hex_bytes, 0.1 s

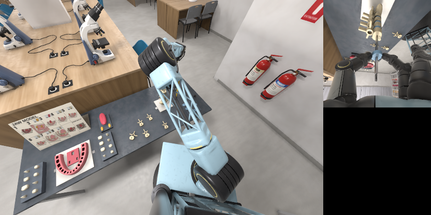R 31 672 682, -34 86 -37, 71 -2 -70, 25, tips 0 -26 175, 30 98 175, 0 22 177, -30 99 175. Camera 998, 0 84 54, 100 0 0

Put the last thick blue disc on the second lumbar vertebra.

86A7FC8B4800800800EF9800800800800800800800800800800800800
